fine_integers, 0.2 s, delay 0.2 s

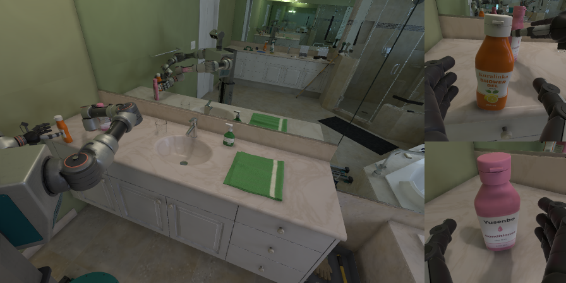R 840 -203 135, 96 -5 -28, -6 -100 0, 112, tips 0 -65 145, 23 65 147, 0 65 147, -23 65 147. L 750 53 109, 66 -74 -10, -75 -67 0, 106, tips 0 63 144, 23 -61 146, 0 -61 146, -23 -61 146. Base. Camera -509 -482 795, 76 -32 -57, -34 -94 7
84033,-20342,13478,24854,-721,18654,11200,0,-6495,14546,2303,6454,14680,0,6475,14680,-2303,6529,14715,74950,5314,10864,18211,-8149,16435,10648,0,6287,14446,2303,-6131,14644,0,-6131,14644,-2303,-6132,14643,0,0,0

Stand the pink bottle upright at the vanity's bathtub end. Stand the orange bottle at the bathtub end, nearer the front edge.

87655,-20598,12263,24837,-691,18694,11409,0,-6709,14469,2303,6523,14619,0,6474,14619,-2303,6509,14627,77386,2559,9999,18318,-8153,16499,10580,0,6264,14453,2303,-6138,14646,0,-6138,14646,-2303,-6139,14646,7,5,-3
